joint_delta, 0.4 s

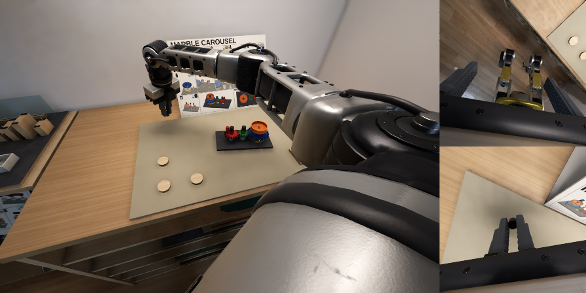R joints 84 37 -83 58 -99 80 15, 613 -294 878, 18 1 -98, 11 -99 1, 14. L joints 121 40 -81 113 125 -105 80, 317 129 1114, 0 0 -100, 0 -100 0, 110. Torso joints 355. Base. Head -46 46. Camera 96 -58 1229, 49 -50 -72, -72 -70 0

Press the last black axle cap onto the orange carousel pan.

R499713498756543509423486 B500500500
